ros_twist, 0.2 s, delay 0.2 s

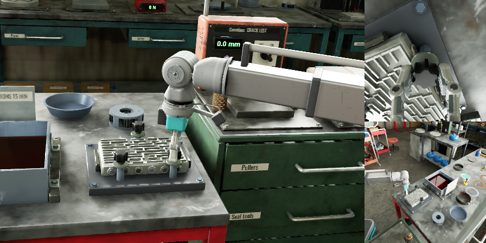R 232 -757 63, 0 0 -100, 92 40 0, 28. Camera 1067 -254 549, -79 -47 -39, -53 84 8

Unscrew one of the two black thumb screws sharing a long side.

twist: {linear: {x: -0.001, y: 0.005, z: 0.000}, angular: {x: 0.00, y: 0.01, z: 1.79}}
gripper: {position: 0.024}
